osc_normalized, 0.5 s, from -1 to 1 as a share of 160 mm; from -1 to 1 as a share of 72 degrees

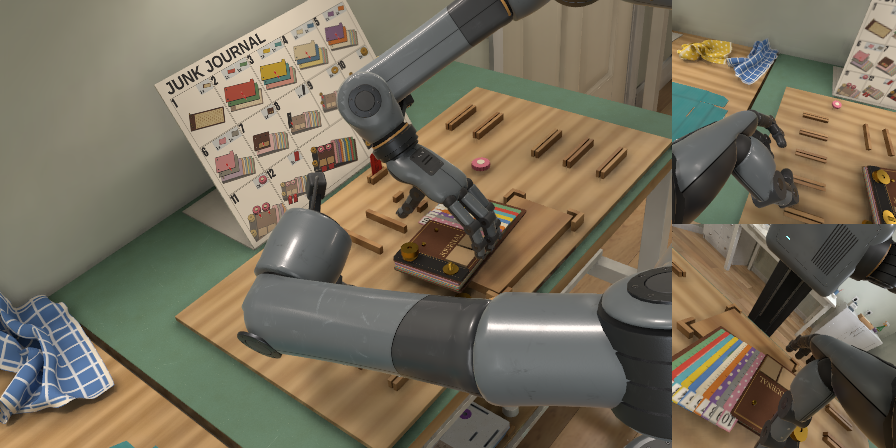R 465 91 881, -1 2 -100, -100 7 1, 96, tips 17 -26 115, 30 118 116, 6 119 117, -19 119 114. L 503 348 942, -12 -62 -78, -86 -33 39, 18, tips 17 -22 107, 26 -70 109, 6 -44 75, -13 -40 67. Base. Camera 58 866 1581, 49 -63 -61, -84 -52 -14

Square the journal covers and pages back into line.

[-0.002, 0.000, -0.118, 0.000, 0.000, 0.000, -1.00, 0.000, 0.000, 0.000, 0.000, 0.000, 0.000, 0.000, 0.000, 0.000, 0.000, -0.007, 0.004, 0.000, 0.000, 0.000, 0.000, 0.000, 0.000, 0.61, 0.000, 0.000, 0.000, 0.000, 0.000, 0.000, 0.000, 0.000, 0.000, 0.000, 0.000, 0.000, 0.000, 0.000, 0.000]
